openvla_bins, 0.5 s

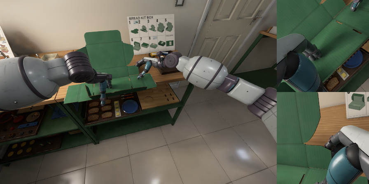R -6 -136 734, -71 61 35, -28 -70 66, 75, tips 21 11 153, 30 105 155, 5 106 154. L -182 8 598, -1 76 65, -2 65 -76, 119, tips 22 14 151, 30 -127 154, 6 -131 154. Base. Camera 1320, 0 -69 -73

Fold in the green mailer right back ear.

128 128 128 128 128 128 162 128 128 128 128 128 128 128 128 128 128 125 135 128 128 128 183 128 104 133 128 143 132 128 137 129 128 128 128
